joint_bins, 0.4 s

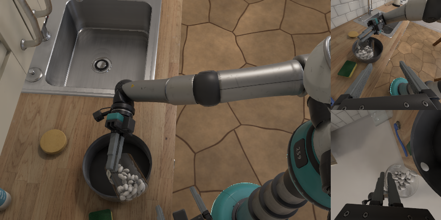R joints 87 -12 139 44 129 103 -9, 544 28 1097, 5 100 -6, -46 -3 -89, 8. L joints 33 58 -14 123 -80 78 -7, 371 124 1154, 23 -72 -66, -85 -48 23, 80. Torso joints 340. Camera 393 306 1922, 2 -48 -87, -100 -6 1

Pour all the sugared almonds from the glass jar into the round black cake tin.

118 138 145 121 144 129 143 0 128 128 128 128 128 128 128 255 128
